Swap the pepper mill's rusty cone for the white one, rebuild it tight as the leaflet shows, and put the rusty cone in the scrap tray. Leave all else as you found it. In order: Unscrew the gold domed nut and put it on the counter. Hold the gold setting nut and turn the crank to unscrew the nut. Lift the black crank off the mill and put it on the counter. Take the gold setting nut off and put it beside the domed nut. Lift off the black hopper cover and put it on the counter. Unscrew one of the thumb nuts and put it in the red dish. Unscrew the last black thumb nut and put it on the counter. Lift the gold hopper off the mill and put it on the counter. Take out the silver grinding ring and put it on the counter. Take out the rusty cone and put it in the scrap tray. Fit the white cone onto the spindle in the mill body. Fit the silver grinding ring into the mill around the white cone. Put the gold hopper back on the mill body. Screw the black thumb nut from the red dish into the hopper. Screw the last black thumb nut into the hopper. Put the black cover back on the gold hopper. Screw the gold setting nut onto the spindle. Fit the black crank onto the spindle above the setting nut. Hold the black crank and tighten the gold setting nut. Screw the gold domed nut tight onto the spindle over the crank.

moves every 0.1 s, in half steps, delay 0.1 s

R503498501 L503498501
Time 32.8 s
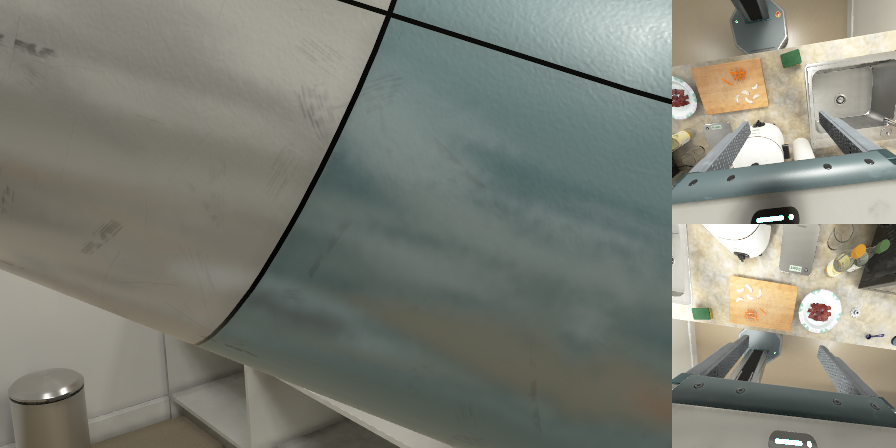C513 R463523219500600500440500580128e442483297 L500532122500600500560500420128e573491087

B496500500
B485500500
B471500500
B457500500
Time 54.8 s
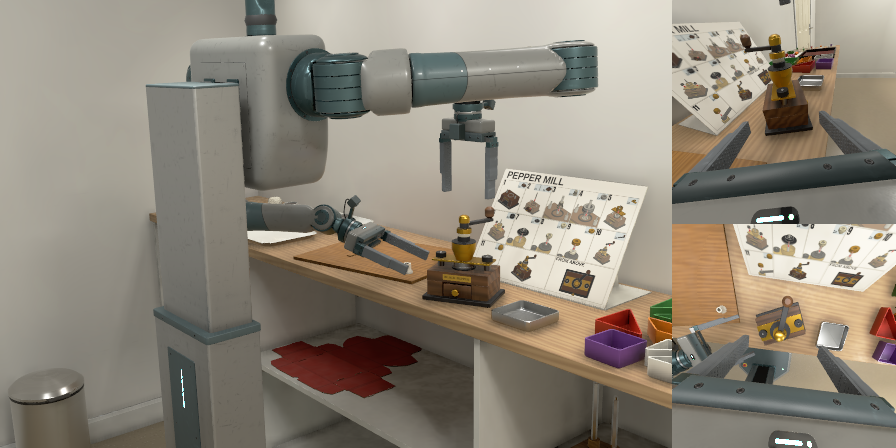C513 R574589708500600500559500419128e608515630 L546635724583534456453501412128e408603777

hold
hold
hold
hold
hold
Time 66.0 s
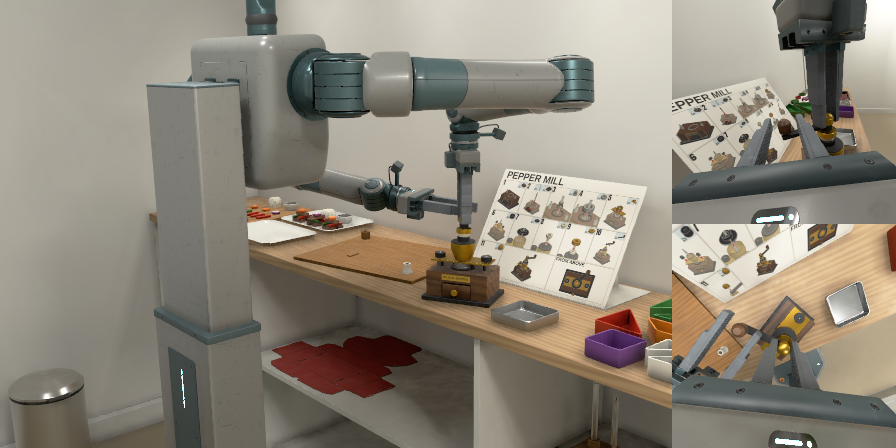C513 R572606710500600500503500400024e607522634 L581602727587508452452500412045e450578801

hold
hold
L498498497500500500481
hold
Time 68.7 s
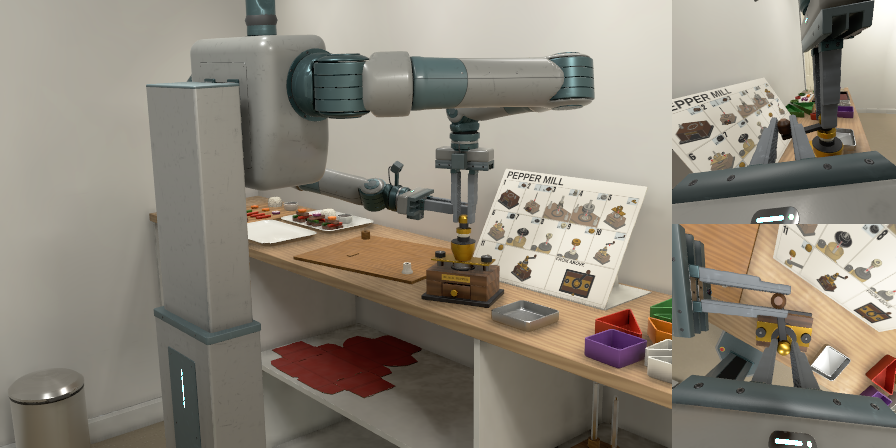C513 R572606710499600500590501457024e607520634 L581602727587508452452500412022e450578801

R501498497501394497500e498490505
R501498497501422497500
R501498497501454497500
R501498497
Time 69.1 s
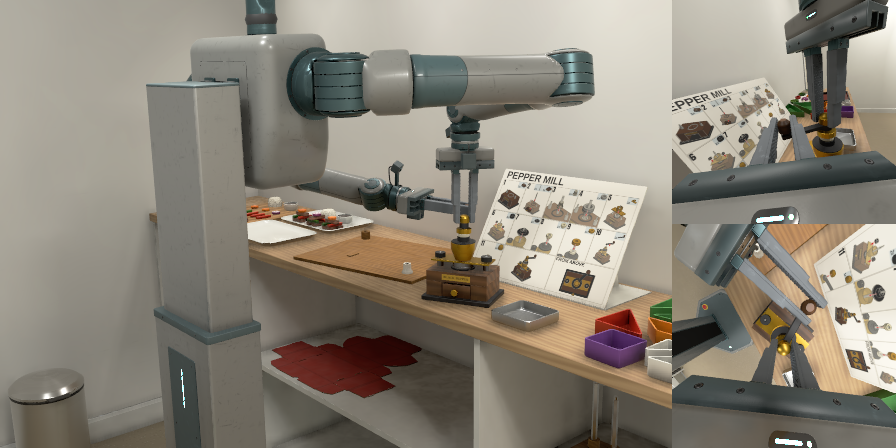C513 R572606710499600500599501513024e607519634 L581602727587509452452500412022e450578801

hold
hold
hold
R501498497501458497500
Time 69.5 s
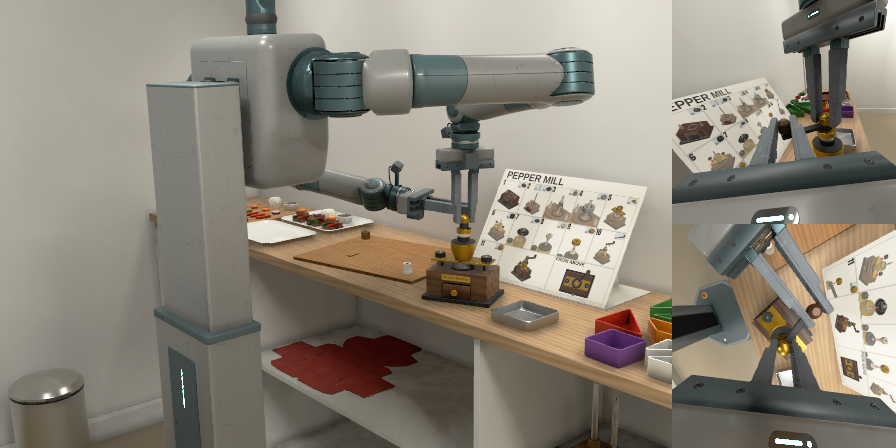C513 R572606710499600500598501521024e607519634 L581602727587509452452500412022e450578801

R501498497501414497500
R499498498501378497500
R499496498501362497500e498488505
R499496498501358497500e498486508
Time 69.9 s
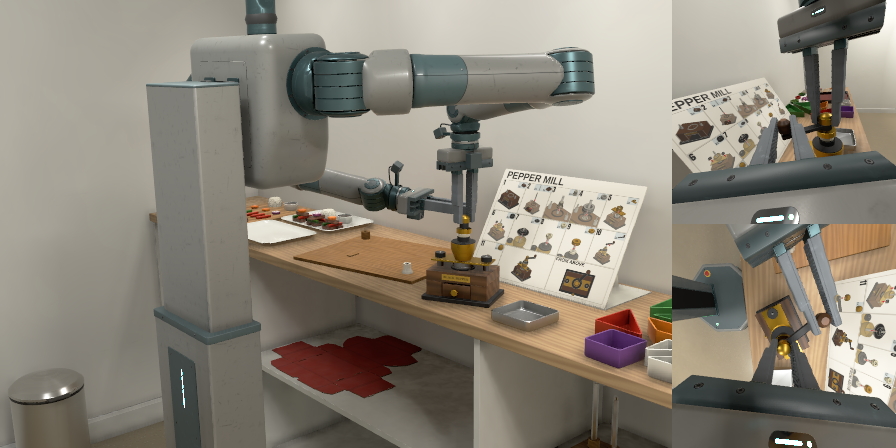C513 R572606710499600500589501545024e607518635 L581602727587509452452500412022e450578801

R499496498501356497500e499486507
R499496498502356499500e497490506
R499496498500354500500e498490505
R499498498500354500500e499492503 Le501504497
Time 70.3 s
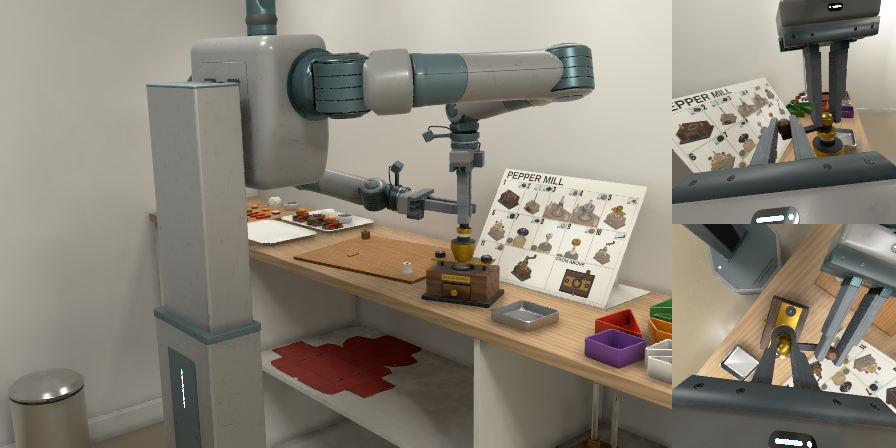C513 R572605710500600500524500597024e607516635 L581602727587509452452500412022e450578801

R499496498500354500500e499494503
R499496498500356500500e499492503 Le496506493
R499498498502356499500e499492503
R501496497501356497500
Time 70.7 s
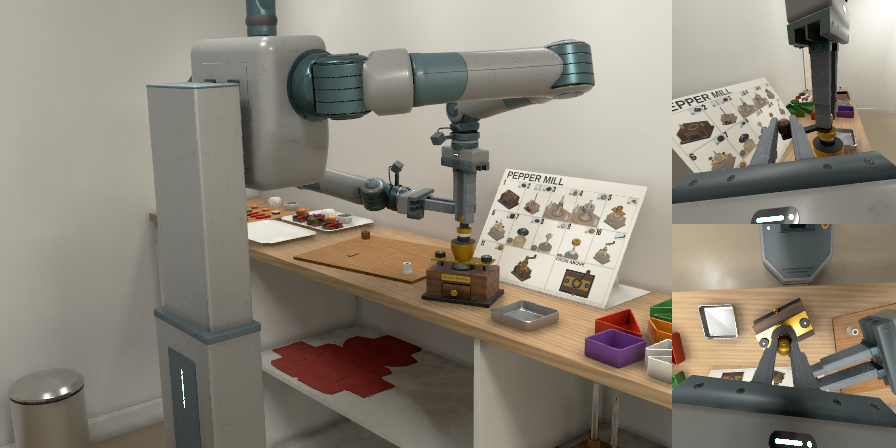C513 R572605710499600500448500585024e607515636 L581602727587509452452500412022e450577802

R501496497501354497500
R501496497501354497500
R501496497499362498500
R501496497499398498500e498492508
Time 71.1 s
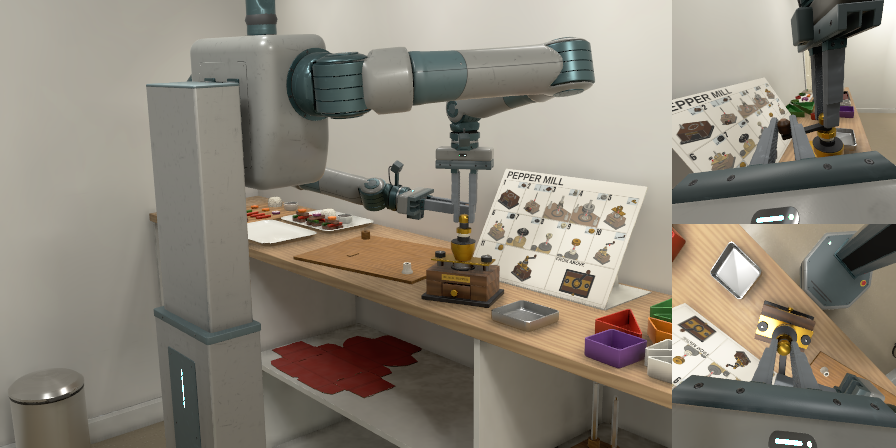C513 R572605710499600500406499533024e607514635 L581602727587509452452500412022e450578801

hold
hold
hold
hold
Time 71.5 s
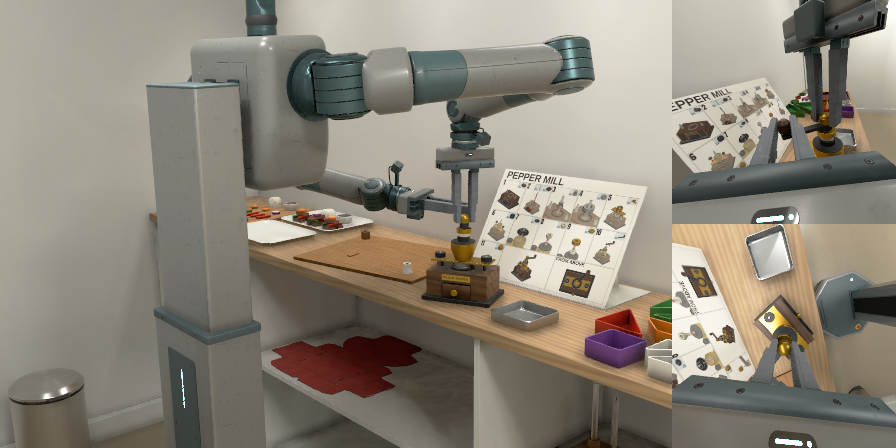C513 R572605709499600500402499481024e607513636 L581602727587508452452500412022e450577802

hold
R499496498
R499494498
hold
R499492498
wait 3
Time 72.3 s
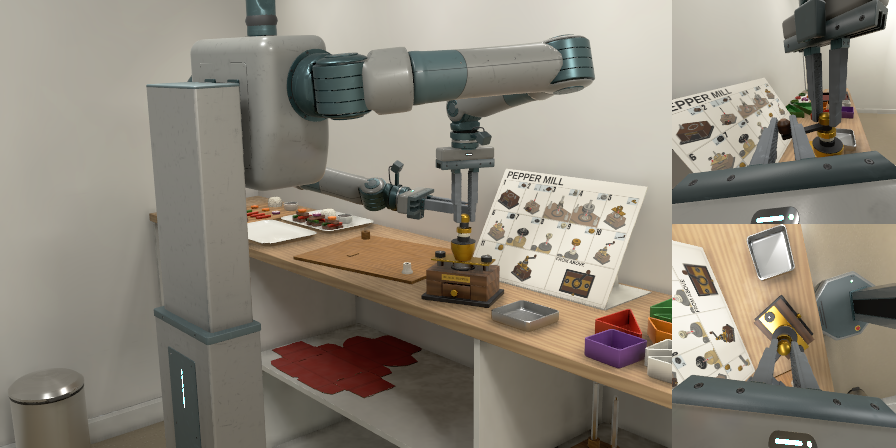C513 R572605709499600500402499479024e607513636 L581602727587508452452500412022e450578802

R499498498
R499502498501500497514
R499502498501500497509
hold
R497500499500498500500
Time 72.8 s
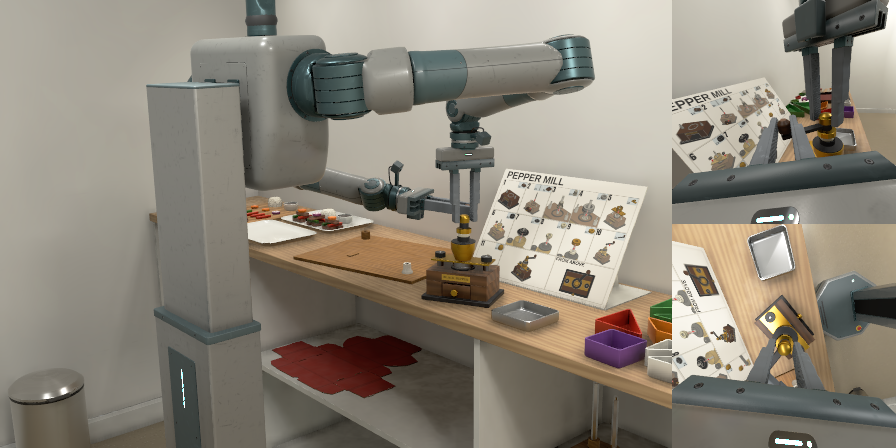C513 R572605709500600500402500479033e607513636 L581602727587509452452500412022e450578802

R497500499500506500500
R497498499500544500500
R499498498500588500500
R499498498500624500500e500506500
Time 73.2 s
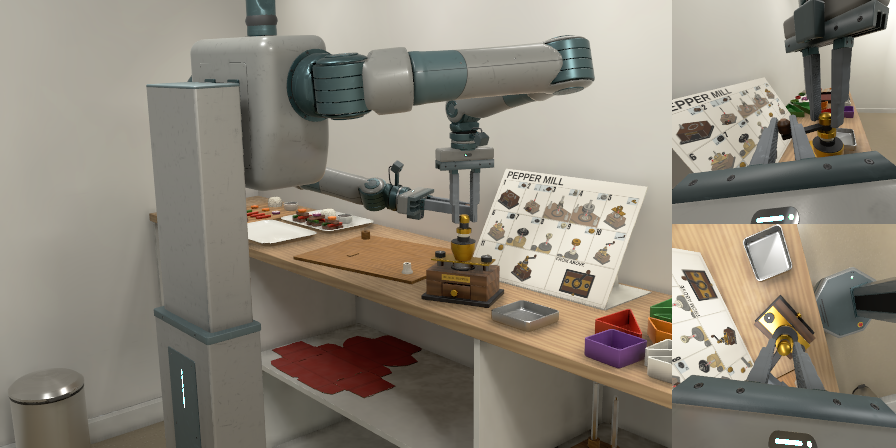C513 R572605709500600500401500484033e607513636 L581602727587509452452500412022e450577802

R499498498500640500500e502506499 Le499506494
R498498497500646500500e500506500
R496498498500648500500e500510500
R497500499500650500500e500512500 Le499508494
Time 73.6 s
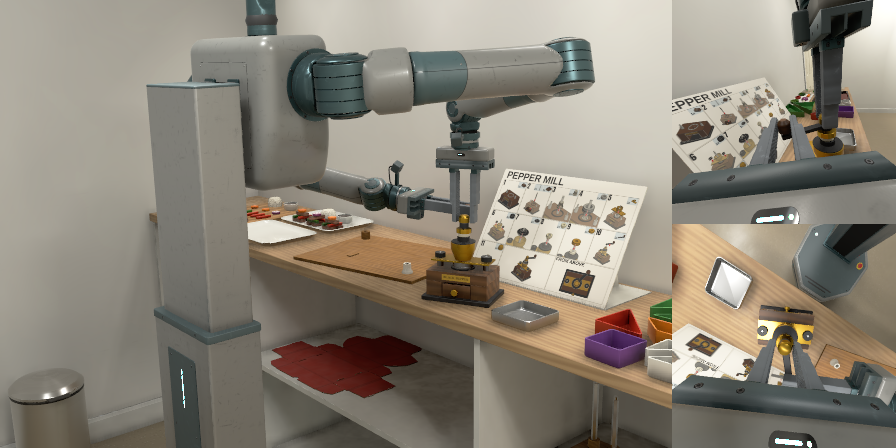C513 R572605709500600500420500560033e607514636 L581602727587509452452500412022e450577802

R499500498500650500500e500512500
R500500500500650500500e500512500
R499500498500650500500e500512500
R497500499499650498500
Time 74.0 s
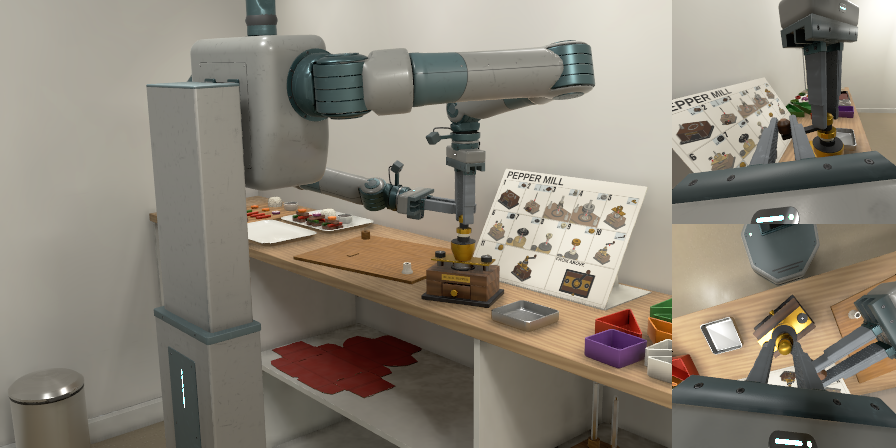C513 R572606710499600500488500599033e607515635 L581602727587509452452500412022e450578802

R497498499499650498500
R497498499500650500500
R497498499500650500500e500510500
R498498497500650500500
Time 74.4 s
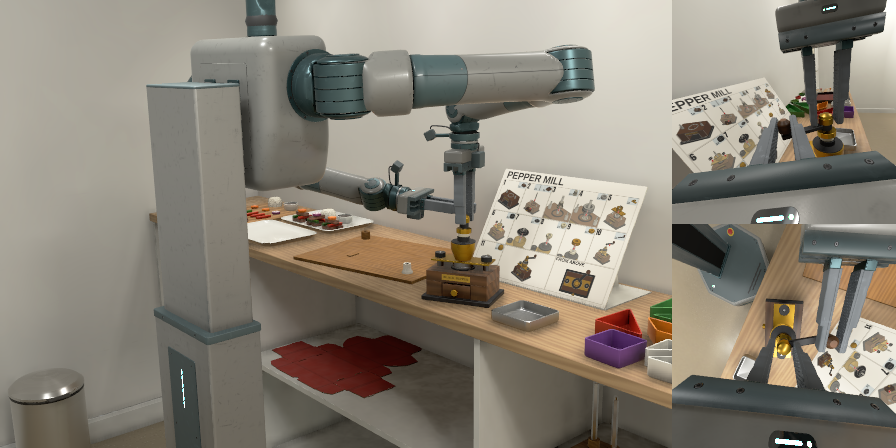C513 R572606710500600500564500577033e607517635 L581602727587509452452500412022e450577802

R498498497500648500500
R498498497500648500500
R499498498500648500500e500510500
R497498499500650500500e499510503
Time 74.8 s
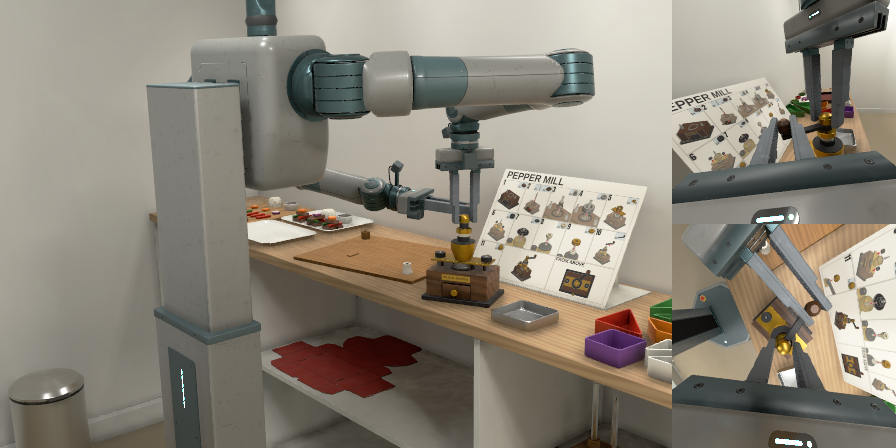C513 R572606710500600500600500507033e607519634 L581602727587509452452500412022e450577802

R498498501500650500500e499510503
R497498499500650500500e499512503
R497498499500650500500e500514500
R497498499500650500500e500512500
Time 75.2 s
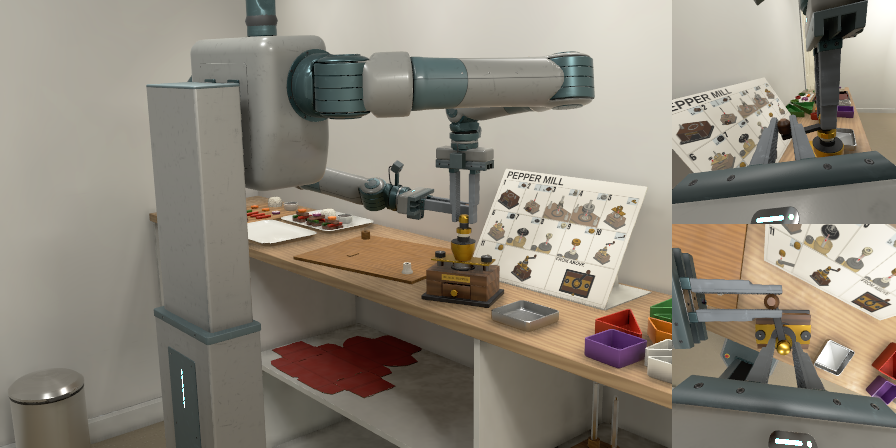C513 R572605710500600500574500433033e607520634 L581602727587509452452500412022e450577802

R497498499500650500500
R499498498500650500500
R499498498500648500500
R499498498500648500500e499514498
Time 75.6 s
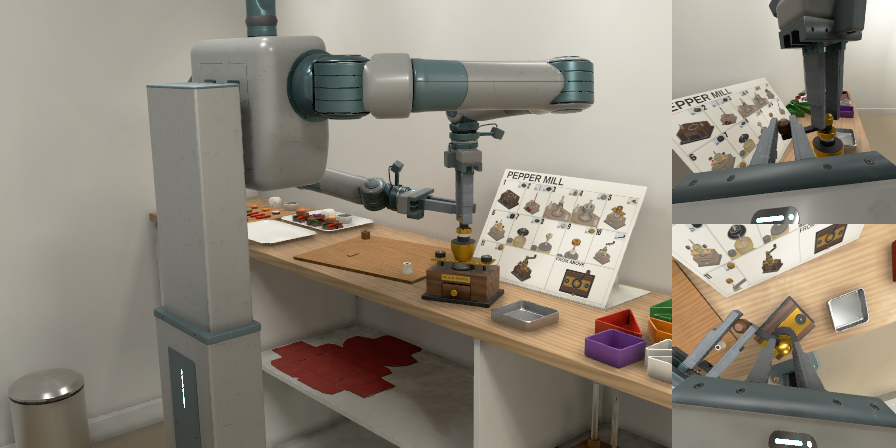C513 R572605710500600500502500400033e607522634 L581602727587509452452500412022e450577802

R499498498500642500500e499512498
R499500498500604500500
R499500498502562499500
hold
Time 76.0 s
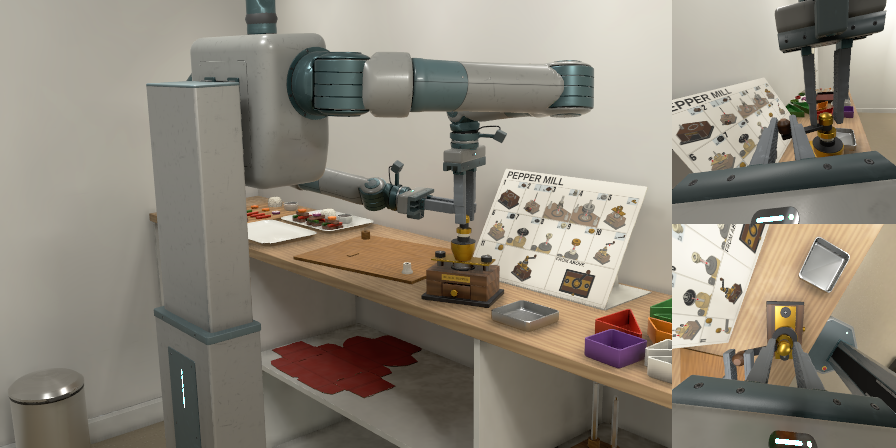C513 R572605710500600500437500422033e607524634 L581602727587509452452500412022e450578801

R497498499500508500477
R497498499500502500500
hold
hold
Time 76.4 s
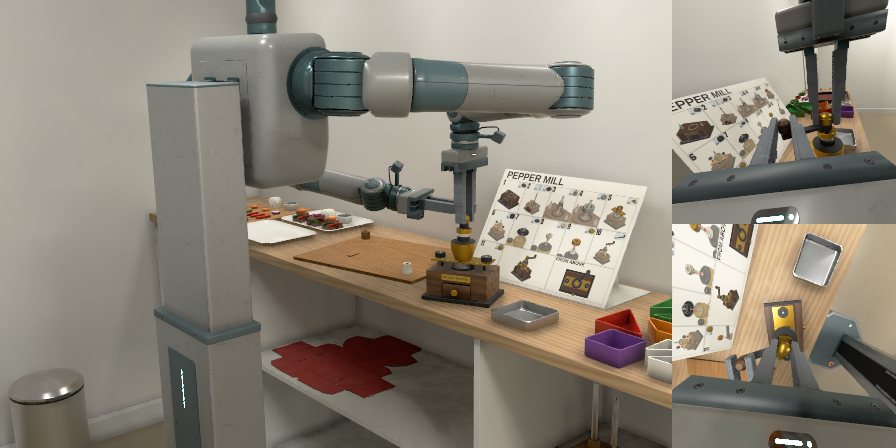C513 R572606710500600500432500427024e607525633 L581602727587509452452500412022e449578801

R497498499500492500500
R497498499500454500500
R497498499500412500500
R497498499500376500500e500490504
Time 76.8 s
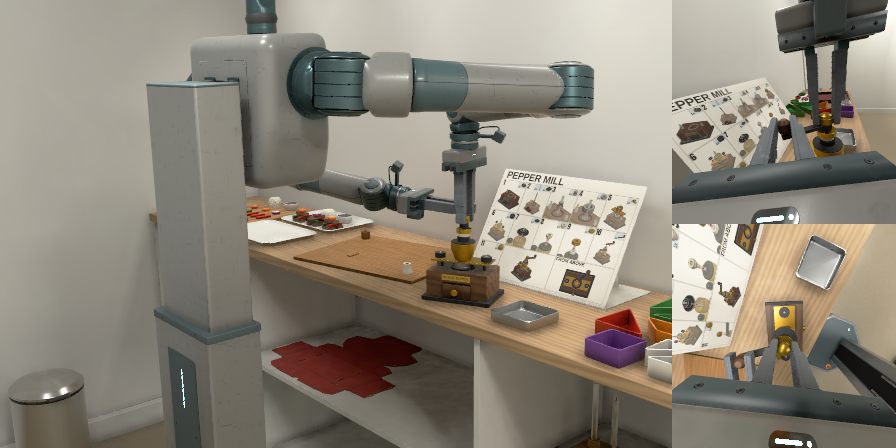C513 R572606710500600500436500423024e607525634 L581602727587509452452500412022e449578801

R496496498500360500500e500486504
R496496498500354500500e499482507
R498496497500352500500e499484507
R499496498499350498500e499486507
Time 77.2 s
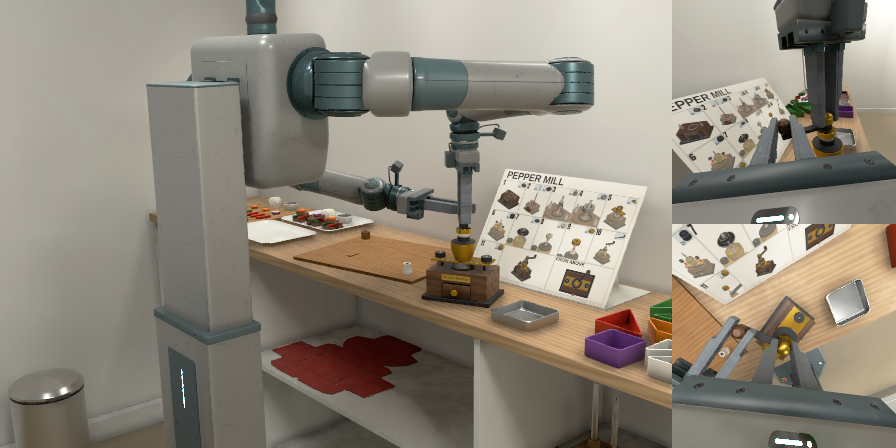C513 R572605710500600501511501401024e607523634 L581602727587509452452500412022e449578801

R499496498499350498500e499488507
R498496497499350498500e499488507
R498496497499350498500e499486507
R498496497499350498500e499486507
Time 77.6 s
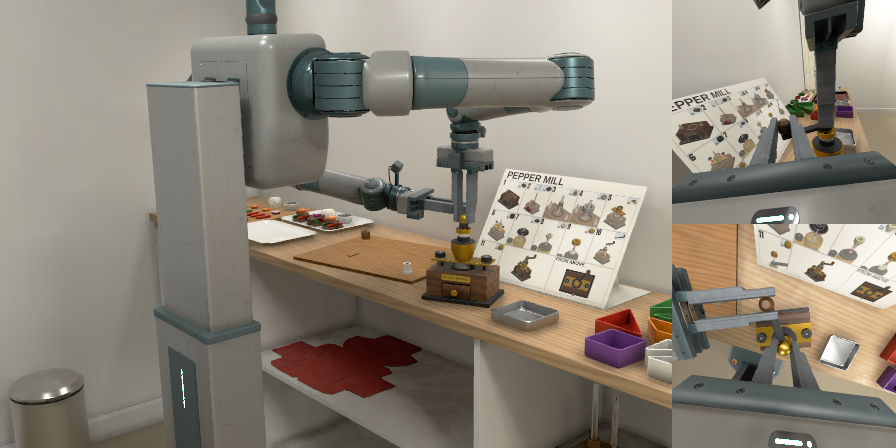C513 R572605710499600501579501439024e607521634 L581602727587509452452500412022e449578801

R500496496499350498500e499486510
R500496496498350497500
R502496495500350496500
R502496496500350496500
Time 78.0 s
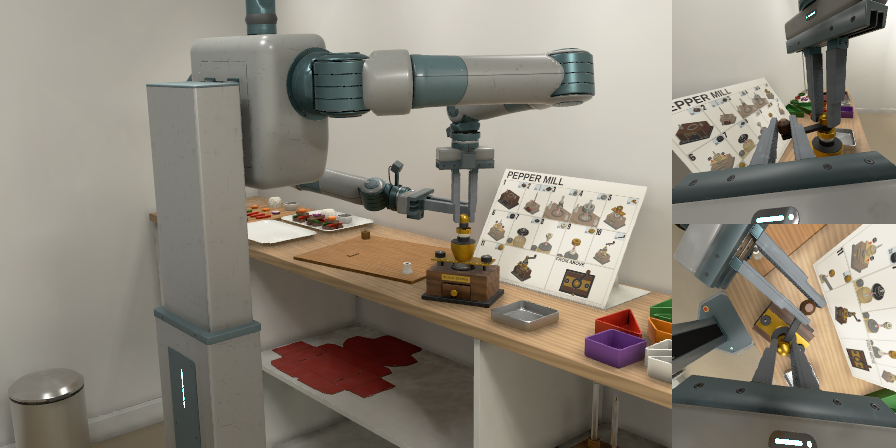C513 R572605710499600501599501516024e607519634 L581602727587508452452500412022e450578801

R502496496501352497500e498488505
R502496496501352497500e498486508
R501496497501352497500e498486508
R501496497501350497500e499488507
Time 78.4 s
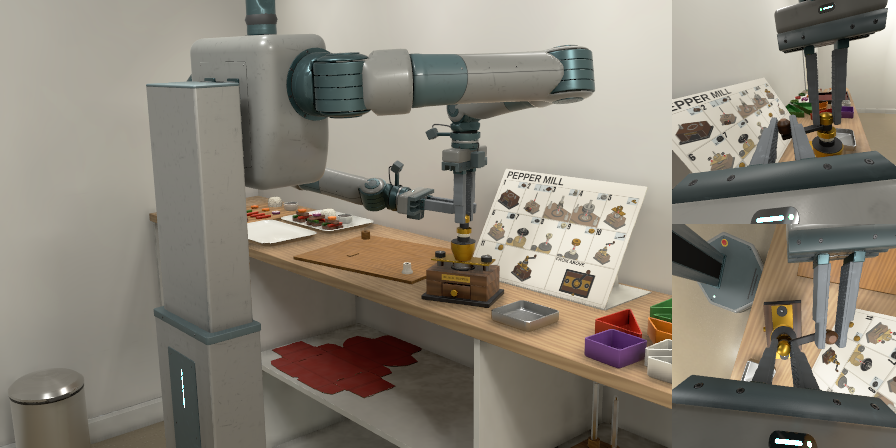C513 R572605710498600500565501576024e607518635 L581602727587508452452500412022e450578801

R502496499501350497500e498490505
R502494499501350497500e500490504 L497498499
R502494499501350497500e498490505
R502494499501350497500e501490502
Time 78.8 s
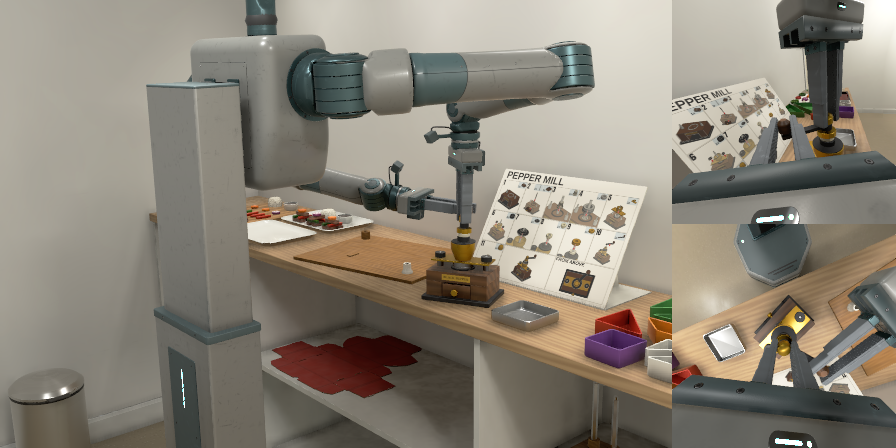C513 R572605710499600500480500598024e607516635 L581602727587508452452500412022e450578801

R502496499501350497500e499490503
R502494499502350499500e499490503
R502494499501350497500e498490505
R502494499501350497500e498490505
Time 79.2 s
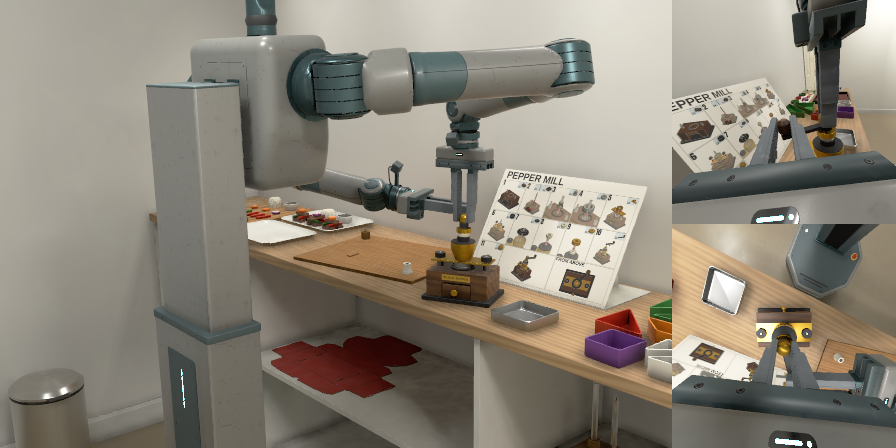C513 R572605710499600500415499552024e607515636 L581602727588508452452500412022e450578801

R502496499501358497500e498490508
R502496499501396497500
hold
hold
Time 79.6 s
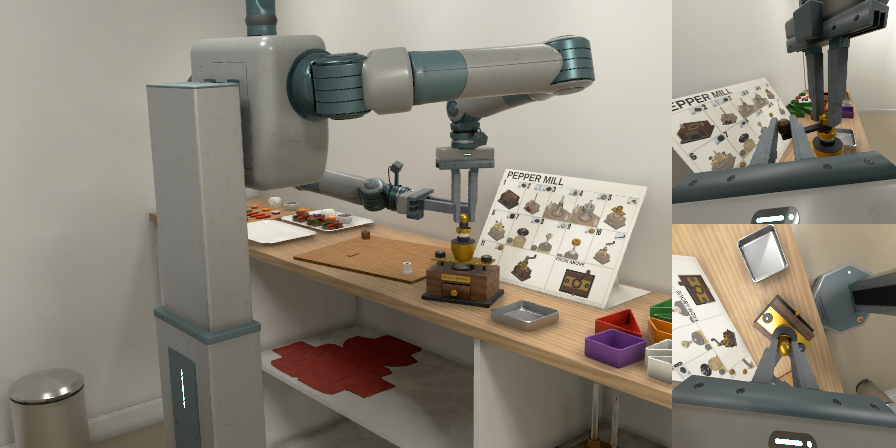C513 R572605710499600500401499485024e607513636 L581602727587508452452500412022e450578801

hold
hold
hold
R500496500
R500498500501500497515
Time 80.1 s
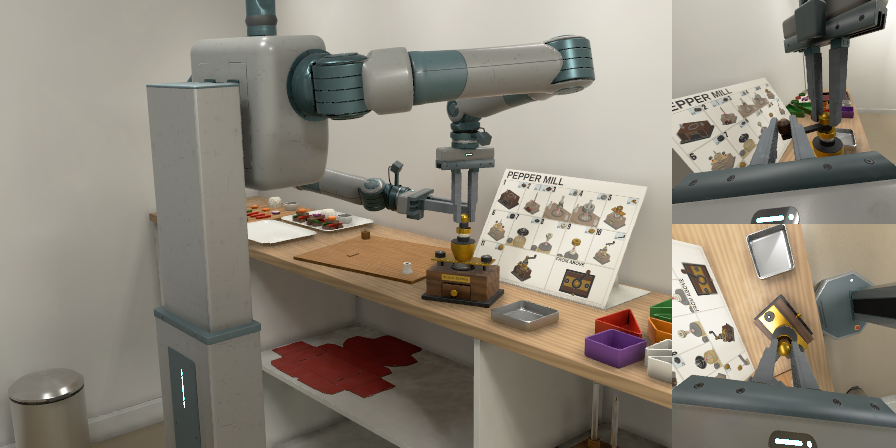C513 R572605709499600500402499479024e607513636 L581602727587508452452500412022e450578801

R500498500501500497510
hold
R498500497499500498500
R498500497499508498500
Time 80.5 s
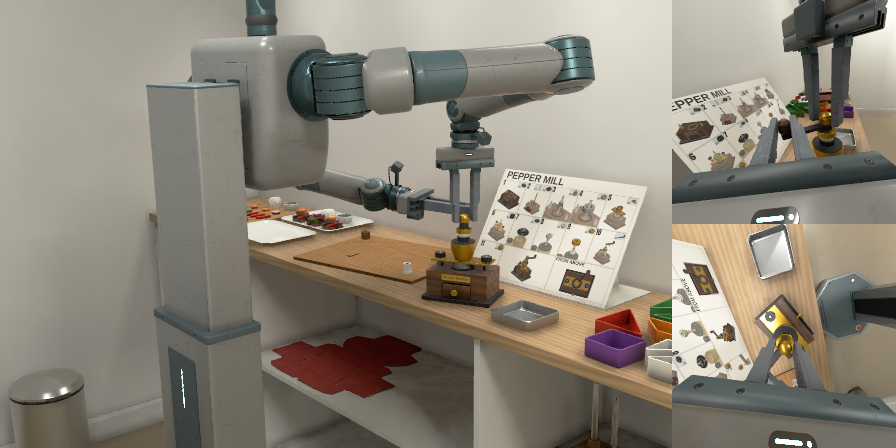C513 R572605710500600500402500479034e607513636 L581602727587509452452500412022e450578802

R496500498499544498500
R497498499500588500500
R497498499500624500500
R497498499500640500500e502508499
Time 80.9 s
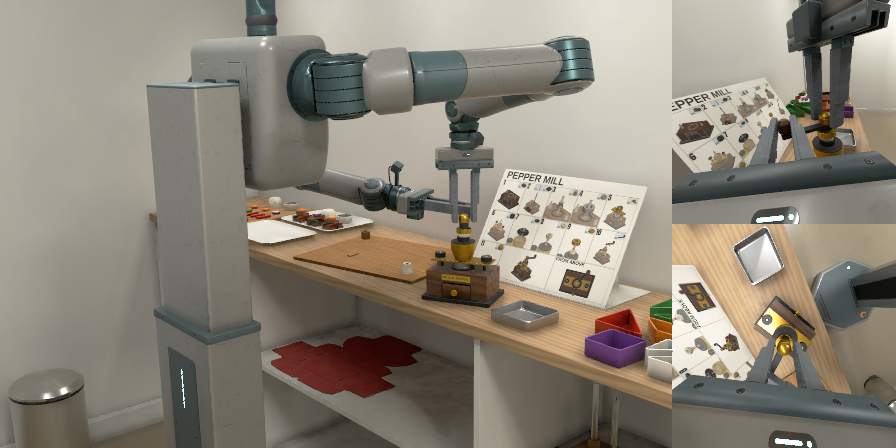C513 R572605709500600500400500497034e607513636 L581602727587509452452500412022e450578802

R499498498500646500500e500506500
R499498498500648500500e500506500
R499500498500650500500e500510500
R499498498500650500500e500512500
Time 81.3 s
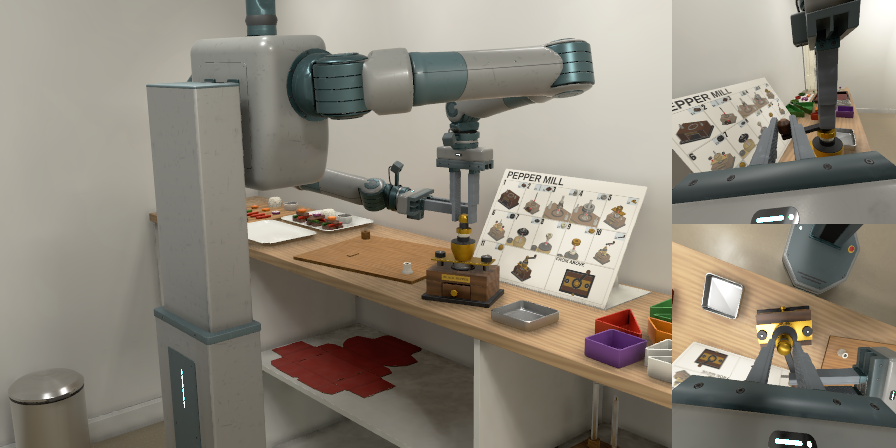C513 R572605710500600500433500575034e607515636 L581602727587508452452500412022e450578801

R499498498500650500500e500512500
R499498498500650500500e500512500
R499498498500650500500e500512500
R499498498500650500500e500510500
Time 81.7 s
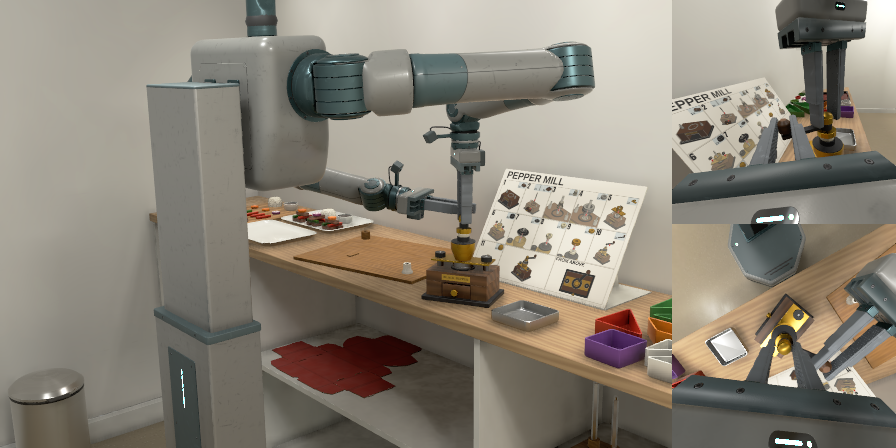C513 R572605710500600500508500600034e607516635 L581602727587509452452500412022e450578802

R499498498500650500500
R499498498500648500500
R496498498500648500500
R496498498500648500500e499512503
